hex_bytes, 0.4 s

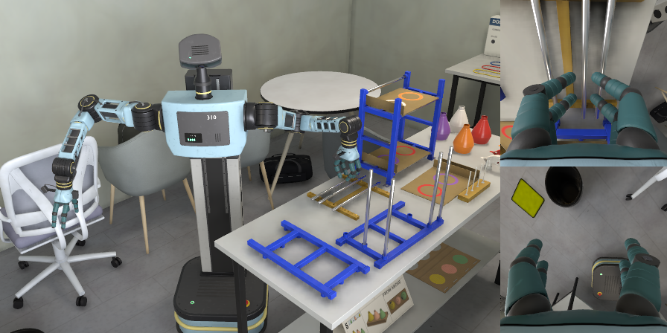R -774 1068 1638, -15 99 -7, 7 8 99, 112, tips 19 -66 131, 19 66 131, -19 66 131, -19 -66 131. L 354 983 1749, 0 100 0, -66 0 75, 21, tips 19 18 131, 19 -19 131, -19 -18 131, -19 18 131. Base. Camera 1063, -2 47 88, 100 4 0

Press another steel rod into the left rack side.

8008008008008008000008008008008008008008008008008008008007F18169058017FF81CD01800800800800800800800800800800800800800800800
